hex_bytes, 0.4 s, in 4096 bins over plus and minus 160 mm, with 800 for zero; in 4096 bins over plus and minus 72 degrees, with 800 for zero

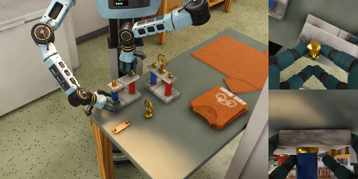R -111 954 962, 60 62 51, -64 0 77, 90, tips 19 -51 131, 19 56 130, -19 22 130, -19 -33 132. L -28 829 1043, 0 100 0, -43 0 -90, 15, tips 19 16 130, 19 -15 130, -19 -5 130, -19 5 131. Base. Camera 985, 0 67 74, 100 0 0

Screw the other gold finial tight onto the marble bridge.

80080080080080080052180077D8078008B78128008B880580075780780F7BA7FF8038049DDFF5800800800800800800800800800800800800800800800
